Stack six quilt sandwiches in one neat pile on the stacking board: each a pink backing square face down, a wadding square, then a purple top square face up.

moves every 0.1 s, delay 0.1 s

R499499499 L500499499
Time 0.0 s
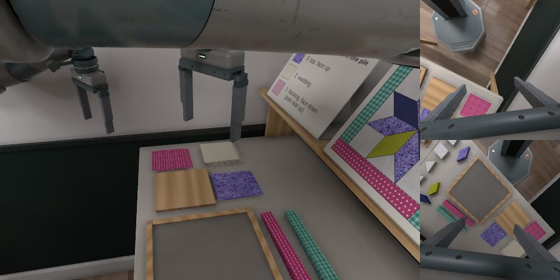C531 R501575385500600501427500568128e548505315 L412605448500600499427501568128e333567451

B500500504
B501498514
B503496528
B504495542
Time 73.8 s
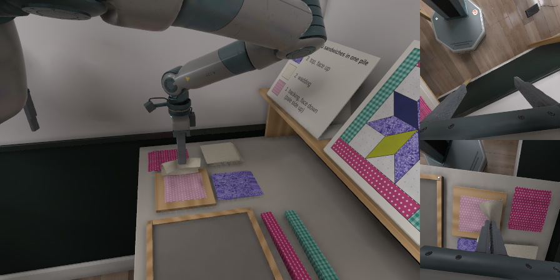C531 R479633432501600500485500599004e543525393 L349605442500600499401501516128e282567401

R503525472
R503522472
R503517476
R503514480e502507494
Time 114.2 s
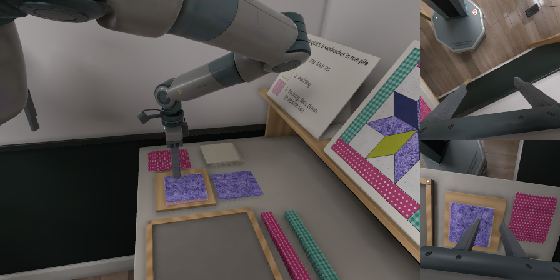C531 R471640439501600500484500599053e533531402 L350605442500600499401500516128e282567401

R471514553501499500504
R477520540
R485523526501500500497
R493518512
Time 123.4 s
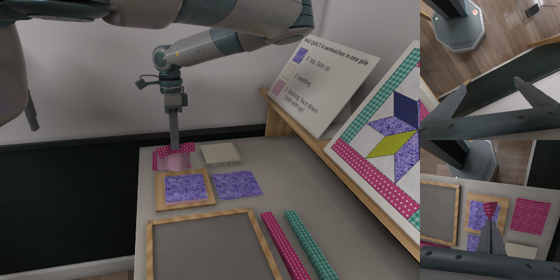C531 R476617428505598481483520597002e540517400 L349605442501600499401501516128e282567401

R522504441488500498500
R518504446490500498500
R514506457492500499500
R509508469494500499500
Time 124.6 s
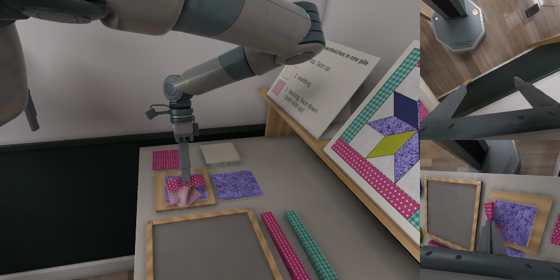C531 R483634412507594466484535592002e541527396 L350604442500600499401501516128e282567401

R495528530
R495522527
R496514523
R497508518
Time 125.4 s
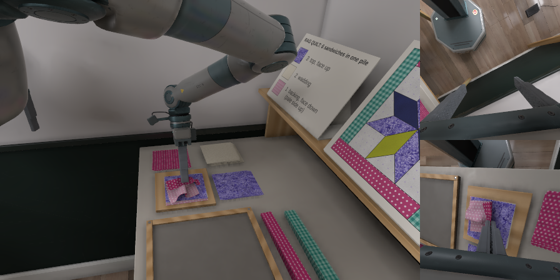C531 R481643424507594467484534593002e532532402 L349605442500600499401501516128e282567401

R500499499
hold
R500498498
R501493496502500500500
R501486493503500501500
R502479490505500501500
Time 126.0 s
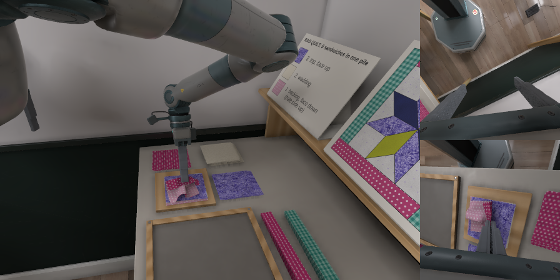C531 R482642423507595469484532593002e534531401 L349605442500600499401501516128e282567401

R502474487507500501500
R503471483508500501500
R503469480509500502500
R503469478509500502500
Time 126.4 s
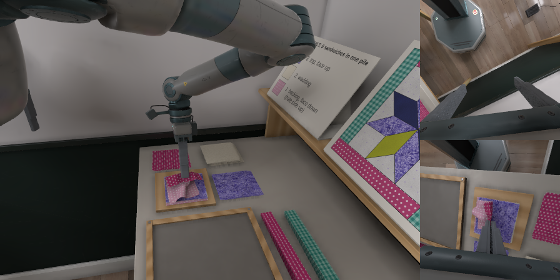C531 R482634419506597477483524596002e541525395 L349605442500600499401501516128e282567401

R503468479510500502500
R502468483512500502500
R501469488513500503500e523482473
R501470492513500503500
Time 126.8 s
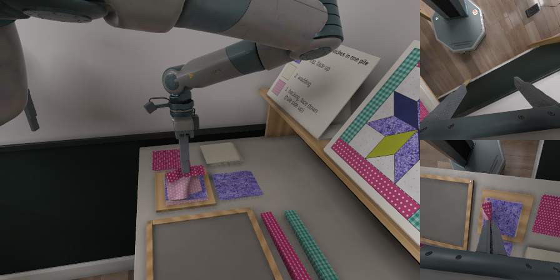C531 R483624414503599489483511598002e550520386 L350605442500600499401501516128e282567401

R500473495513500503500
R500481496
R500489498
R500495499502500500500
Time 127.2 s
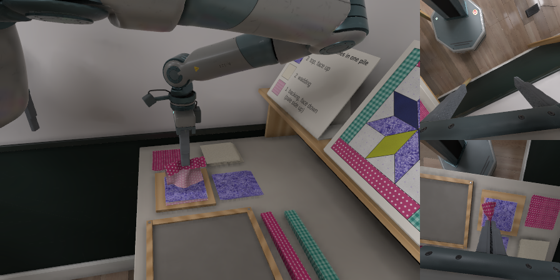C531 R483617412501600500483500598002e555516380 L350604442500600499401501516128e282568401

hold
hold
hold
hold
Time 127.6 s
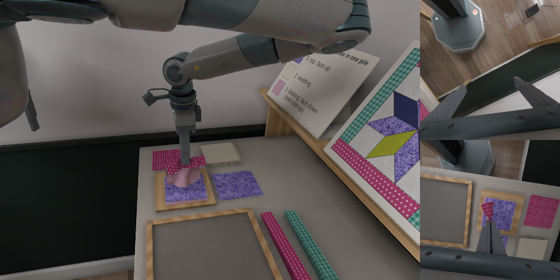C531 R484617413501600501483500599002e555516379 L350605442500600499401501516128e282568401

hold
hold
hold
hold
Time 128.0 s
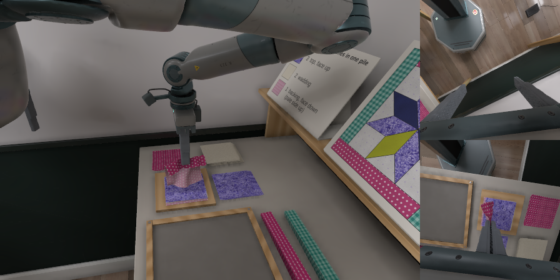C531 R484617413501600501483500599002e555516379 L350605442500600499401501516128e282568401

hold
hold
hold
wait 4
R500500498496500499500
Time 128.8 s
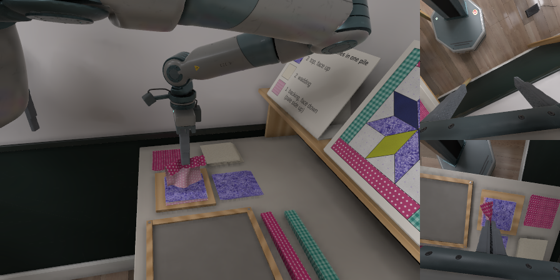C531 R483617413501600500483500598002e555516379 L350605442500600499401501516128e282568401

R500502496492500499500
R500502495488500498500
R500503494485500497500
R500502494483500497500
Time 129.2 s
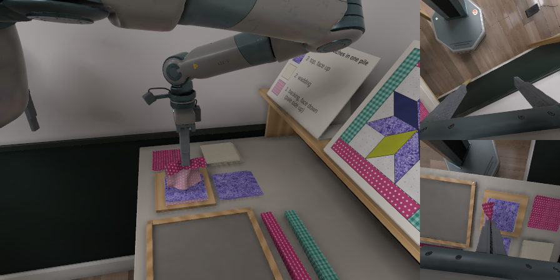C531 R484618411503599490483510598002e552516384 L350605442500600499401500516128e282568401

R501502493481500496500
R501502493479500496500
R500502492478500496500
R500502492477500496500
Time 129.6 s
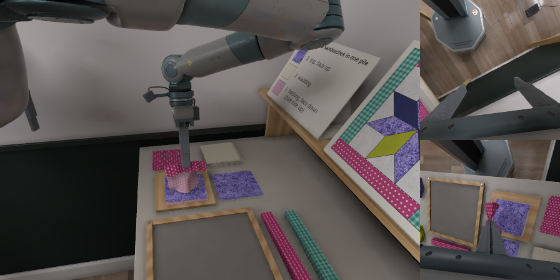C531 R484619409507595469484532593002e546517392 L350605442500600499401500516128e282568401

R500502492477500496500e472508531
R500502492477500496500
R501502492477500496500
R501503492477500496500
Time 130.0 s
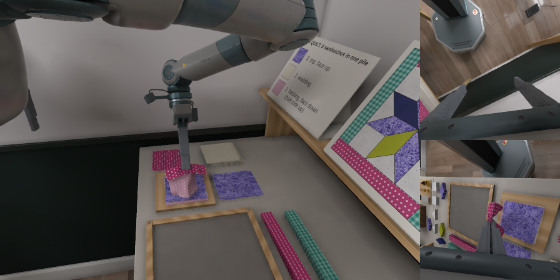C531 R484619407511583446486555582002e538520401 L350605442500600499401501516128e282567401

R501502493477500496500
R500502494478500496500
R500502494479500496500
R500502494481500497500
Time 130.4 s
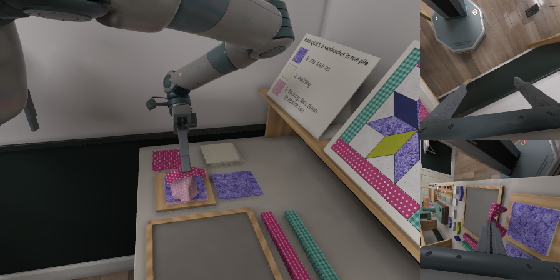C531 R485620405514567427489574566002e528527408 L349605442500600499401501516128e282567401

R500502494482500497500
R501501494484500497500
R501501495486500497500
R501500496490500498500
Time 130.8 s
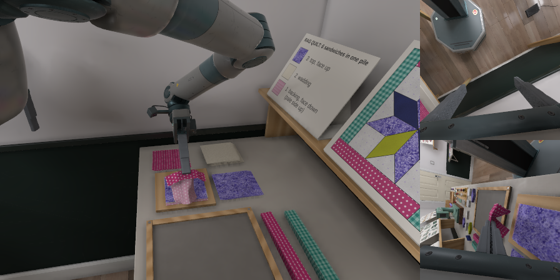C531 R485621404515552416492585551002e520533411 L349605442500600499401501516128e282567401

R500500497
hold
hold
hold
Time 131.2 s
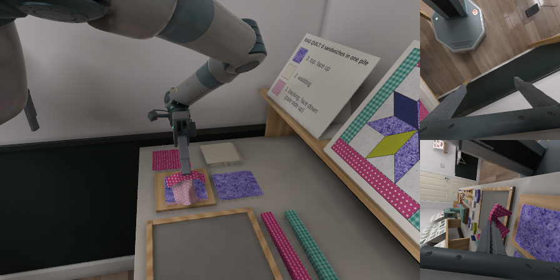C531 R485621403516547413493588547002e518535412 L349605442500600499401501516128e282567401

hold
R500498500504500501500
R499497501508500502500
R499495502513500502500
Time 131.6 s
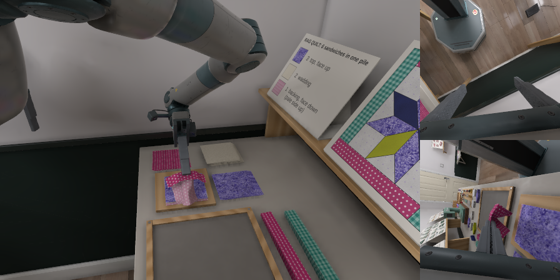C531 R485621403516550415492587550002e519534412 L349605442500600499401501516128e282567401

R500495502515500503500
R499494502516500503500
R499494503517500503500
R500494504519500503500
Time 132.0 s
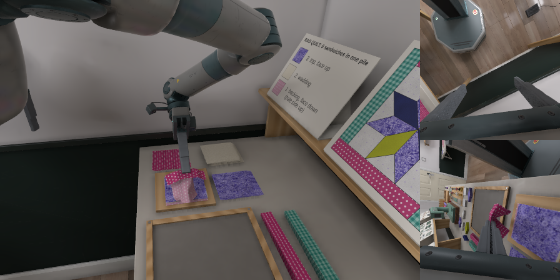C531 R485620404514564425489577563002e527528408 L349605442500600499401501516128e282567401

R500495504520500504500e527477484
R501495504521501504500
R500495504522501504500
R500495505522501504500
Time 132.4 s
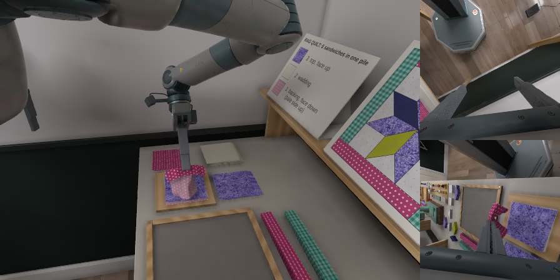C531 R485618406511580441487560579002e536521403 L349605442500600499401501516128e282567401

R499496506523500504500
R498496506524500504500
R498497507524500505500
R497497507525500505500
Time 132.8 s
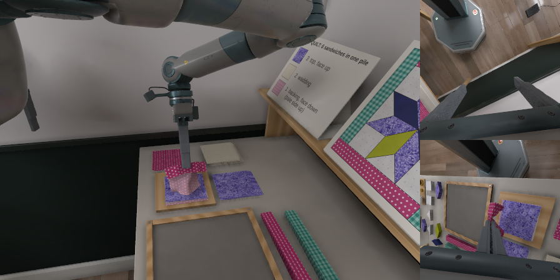C531 R484618408508593463485538591002e545516394 L350605442500600499401501516128e282567401

R498498507525500505500
R497499507525500504500
R497500507525500504500
R497500508525500504500
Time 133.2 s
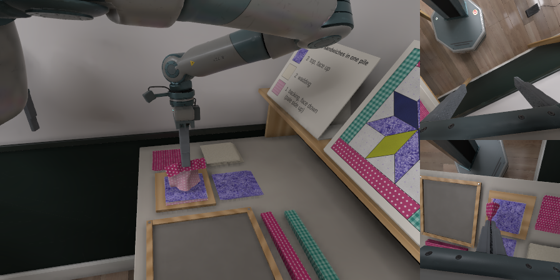C531 R484618411503599489483511598002e552516384 L350604442500600499401501516128e282567401

R498499508524500505500e517504467
R498499508524500505500
R498499508523500504500
R497499508523500504500
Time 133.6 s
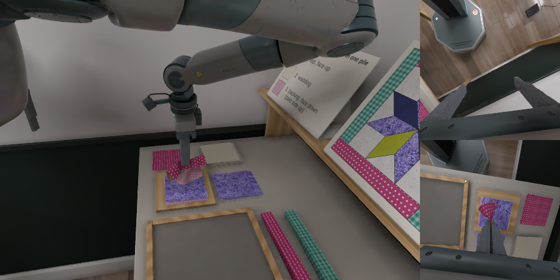C531 R483618414498599515484485597002e557518374 L350605442500600499401501516128e282567401

R497499508522500504500
R498500507521500504500
R498500507519500503500
R498500505515500502500
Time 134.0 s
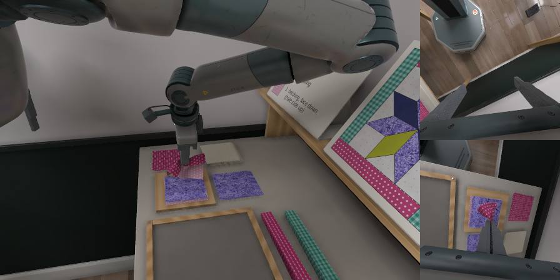C531 R483618417494593537485463592002e560522364 L350604442500600499401501516128e282567401

R499499504510500502500
R499499502507499501500
R499499502505499501500
R495500501505499501500e499516483
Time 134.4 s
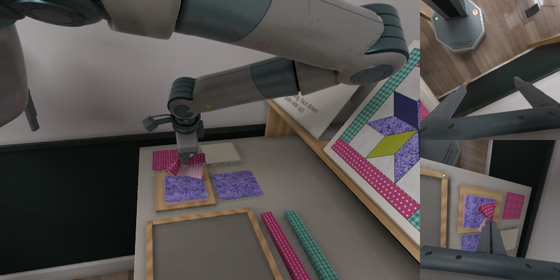C531 R482618418493589545485454587002e561524360 L350605442500600499401501516128e282567401

R493500502505499502500e498528473
R495500501505500501500e496536463
R501499500e496536457
R502498500505500500500e494537456
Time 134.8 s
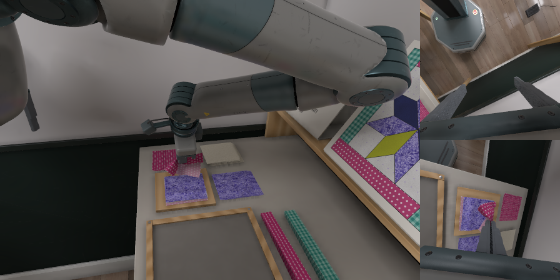C531 R481618419491587549485450585002e560533351 L350604442500600499401501516128e282567401

R501499501505500500500e490538456
R501500501505500500500e487540455
R502499502505501500500e484539455
R501500502505501501500e481540457
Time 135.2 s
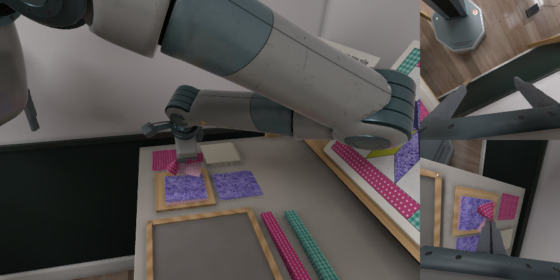C531 R481618419490584553485446583002e557545337 L350604442500600499401501516128e282567401

R501499502505501500500e478539458
R503500501505501500500e477536460
hold
hold
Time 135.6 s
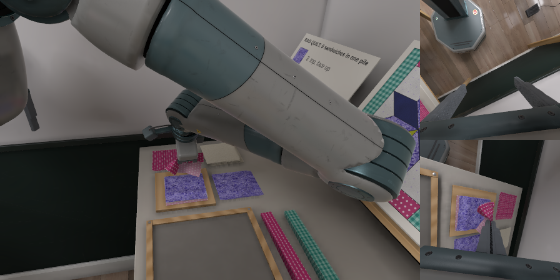C531 R482618420490582557486443581002e551556325 L350604442500600499401501516128e282567401

R501499499
hold
hold
hold
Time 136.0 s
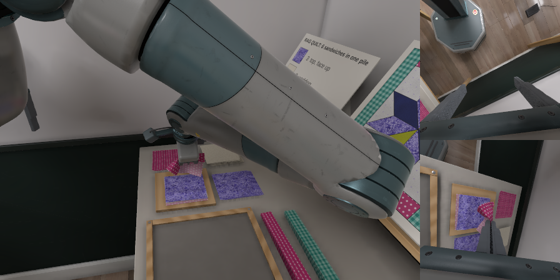C531 R482618420491581557486442580002e550557323 L350605442500600499401501516128e282567401

hold
hold
hold
R500500496496500499500
R501501492491500498500
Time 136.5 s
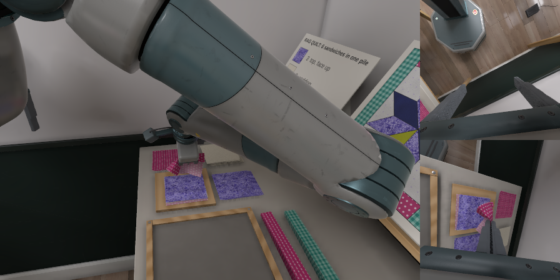C531 R482619420491582557486442581002e550557323 L350604442500600499401501516128e282567401

R502501488486500498500
R502501486483500497500
R502501484481500497500
R502501482479500497500
